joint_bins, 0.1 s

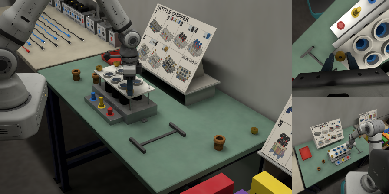R joints -18 34 118 0 29 -157, 500 147 966, 0 0 -100, 7 100 0, 37. Torso joints 613. Base. Camera 451 -1243 1731, 7 86 -50, 100 -8 1

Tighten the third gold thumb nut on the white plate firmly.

128 128 128 128 128 126 1 128 128 128 128
